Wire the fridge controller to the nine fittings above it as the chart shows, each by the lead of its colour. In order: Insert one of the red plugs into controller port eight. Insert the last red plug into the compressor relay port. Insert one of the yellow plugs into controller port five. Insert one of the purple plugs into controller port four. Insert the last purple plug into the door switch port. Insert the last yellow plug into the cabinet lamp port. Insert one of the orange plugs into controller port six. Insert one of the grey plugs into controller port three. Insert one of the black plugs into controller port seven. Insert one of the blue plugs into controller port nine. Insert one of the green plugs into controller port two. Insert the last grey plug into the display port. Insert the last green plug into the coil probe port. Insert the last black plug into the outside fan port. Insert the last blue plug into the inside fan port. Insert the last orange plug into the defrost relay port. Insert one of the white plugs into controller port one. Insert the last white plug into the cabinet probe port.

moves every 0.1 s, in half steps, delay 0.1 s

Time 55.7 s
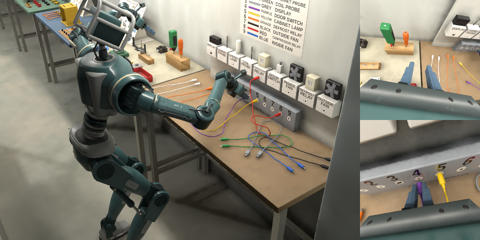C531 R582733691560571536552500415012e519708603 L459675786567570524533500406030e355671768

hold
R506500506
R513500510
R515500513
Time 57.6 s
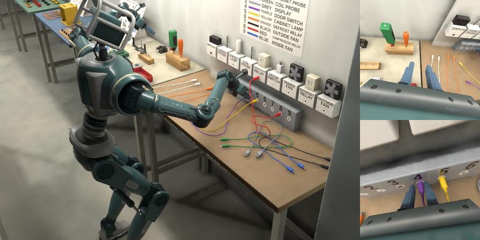C531 R583733692560571536552500415025e519708605 L459675787567570524534500406030e355671768

R499498496
R493490493
R479478487
R464466477
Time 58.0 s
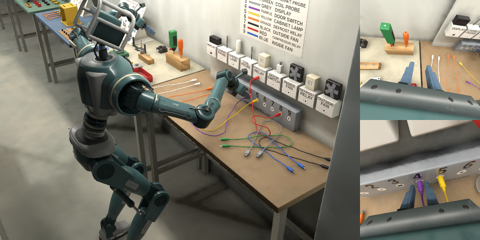C531 R582732691560571536552500415025e519708604 L459675787567570524534500406030e355671768

R445462467501498501500
R426462458501494501500
R407470459500482500500
R392486466499468501500
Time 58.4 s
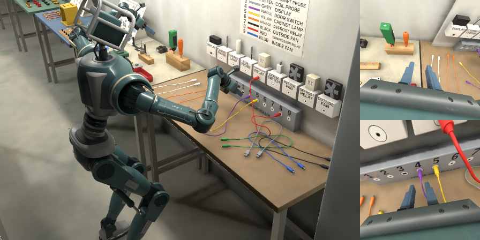C531 R569724684559571539555500416025e519707595 L459675787567570524533500406030e355671768

R381500476499452501500
R376510484500440500500
R373516490500436500500
R369516491500434503500e481488438
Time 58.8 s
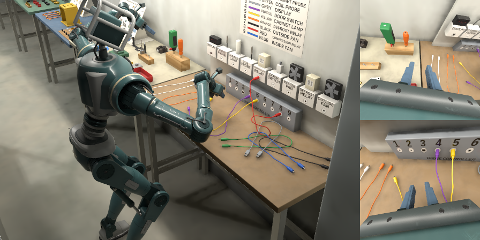C531 R543724679542571557581499442025e516708578 L459675787567570524533500406030e355671768

R371516491500432503500e484484446
R373518490501434501500e484488457
R388526494501442501500
R415538502501456501500
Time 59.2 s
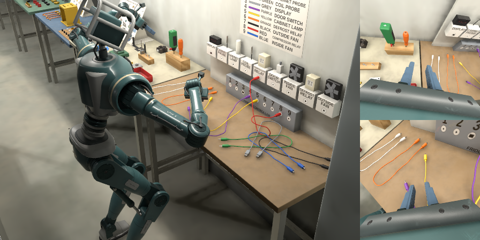C531 R514729678508571570599500490025e511706566 L459675786567570524533500406030e355671768

R446548505500472500500
R472552508500484500500
R491542508
R499526504
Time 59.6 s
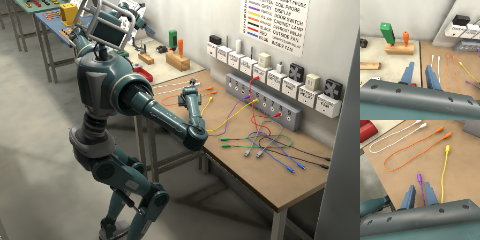C531 R507738679498571571600500503025e510709566 L459675787567570524534500406030e355671768

R500512503
R500504500
hold
hold
hold
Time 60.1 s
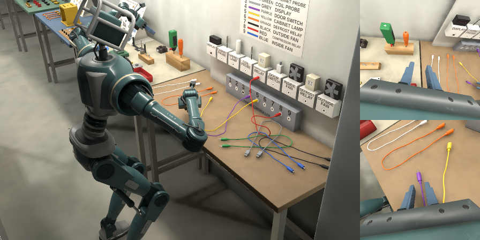C531 R507740679498571571600500503025e509710566 L459675787567570524534500406030e355671768

R500504511
R500510525500500500497
R498518538500500500507
R499522545
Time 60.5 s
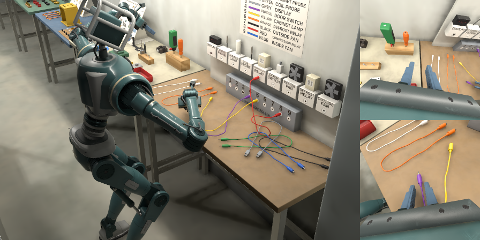C531 R506742684498571571600500504022e510714571 L459675787567570524534500406030e355671768

R500524540
R498524524
R500518511
R500510506
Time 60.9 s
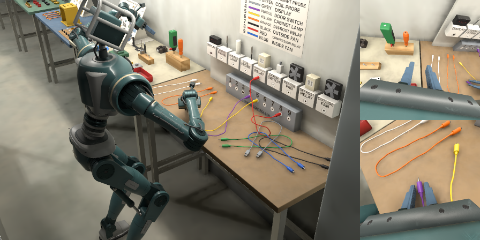C531 R506747690498571571600500503022e510717576 L459675787567570524534500406030e355671768

R500506503
hold
R499506501500498500478
hold
hold
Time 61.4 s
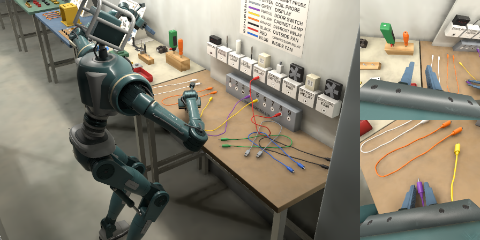C531 R506747690497570571600500505013e510718577 L459675786567570524533500406030e355671768

hold
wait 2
R503502500
R503494500
R503476500
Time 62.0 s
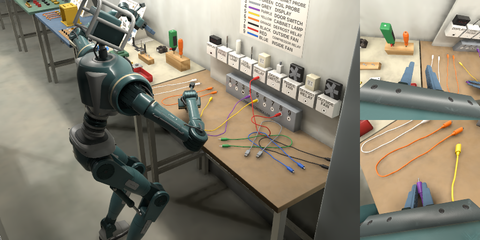C531 R506747690497571571600500504012e510717577 L459675787567570524534500406030e355671768

R500456500
R500454500
R500468500
R500480500
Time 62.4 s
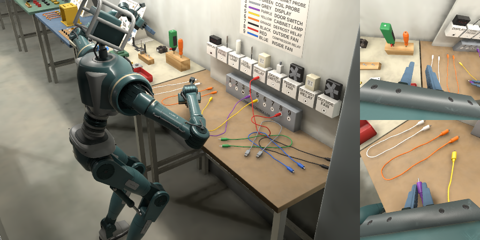C531 R506738690497571571600500504012e512715578 L459675787567570524534500406030e355671768

hold
hold
hold
R503488500
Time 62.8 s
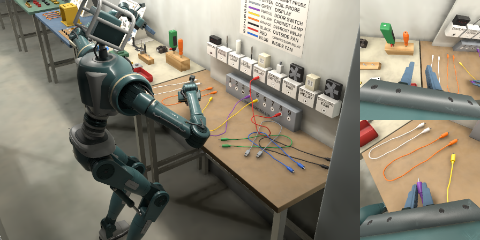C531 R506737690497571571600500504012e513714578 L459675787567570524534500406030e355671768

R504474499500502500500
R519458490500508500500
R538448479500516500500
R568444464500526500500e507460468
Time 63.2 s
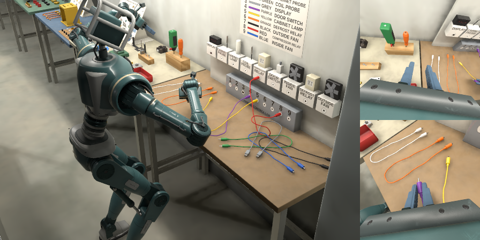C531 R510729688501570571600500498012e514711577 L459675787567570524534500406030e355671768

R595450452500536500500e502458459
R610456443499542501500e498462455
R615458441500544500500e495466460
R615458441500544500500e495468466
